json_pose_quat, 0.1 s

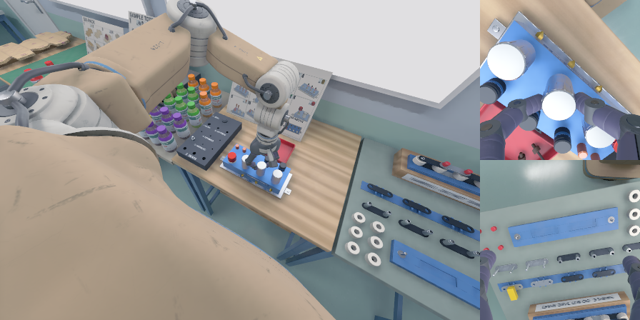R 452 -433 275, 0 0 -100, 0 100 0, 126, tips 0 -74 146, 0 74 147. L 355 223 69, 0 0 -100, -84 54 0, 25, tips 0 20 145, 0 -22 146. Base. Head 44 55. Camera 69 50 575, 41 40 -82, 70 -72 0
{"right": {"position": [0.452, -0.433, 0.275], "rotation": [0.001, 0.000, -1.000, 0.000], "gripper": 0.126, "thumb": [0.000, -0.074, 0.146], "index": [0.000, 0.074, 0.147]}, "left": {"position": [0.355, 0.223, 0.069], "rotation": [0.002, -0.479, 0.878, 0.002], "gripper": 0.025, "thumb": [0.000, 0.020, 0.145], "index": [0.000, -0.022, 0.146]}, "base": [0.000, 0.000, 0.000], "head": [0.769, 0.962]}

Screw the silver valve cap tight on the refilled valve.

{"left": {"position": [0.356, 0.224, 0.070], "rotation": [0.001, -0.329, 0.944, 0.002], "gripper": 0.011, "thumb": [0.000, -0.015, 0.125], "index": [0.000, 0.027, 0.114]}}
